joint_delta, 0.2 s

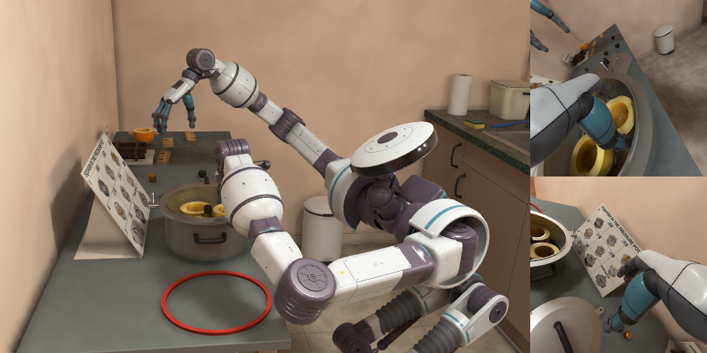R joints 38 102 41 85 107 -90 -10, 630 -643 277, 0 0 -100, 97 26 0, 103, tips 21 -4 153, 34 119 155, 9 119 155. L joints 132 9 -63 101 98 -80 -6, 586 -248 103, 0 0 -100, 16 99 0, 89, tips 21 -9 153, 34 -119 156, 9 -117 154. Torso joints 157. Base. Camera 1144 1121 762, -41 -84 -34, -90 43 4

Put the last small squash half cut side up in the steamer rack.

Rt500501500i500500500m500500500 L491503496507493504500486t502464495i499512502m500521498 B500500500
